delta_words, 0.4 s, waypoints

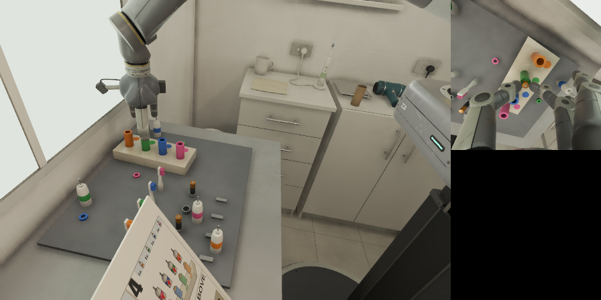R -198 409 643, -2 100 7, -25 -7 97, 13, tips 0 -20 176, 30 97 176, 0 17 178, -30 96 176. Base. Camera 523, 6 58 81, 100 -10 0

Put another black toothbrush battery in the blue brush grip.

R right 0 open 12t500494500i500523486m500507500r500523486 B500500500
